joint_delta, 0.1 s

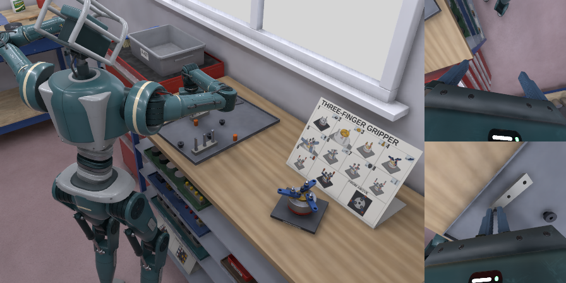R joints 75 36 -83 89 -103 88 24, 502 -168 53, 0 0 -100, 48 -88 0, 11. L joints 117 64 -89 125 -65 104 -91, 331 248 287, 0 0 -100, -42 91 0, 110. Torso joints 468. Base. Camera -896 -809 1023, 75 29 -60, 36 -93 -1

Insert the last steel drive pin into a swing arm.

R508500504502509511501489 B500500500
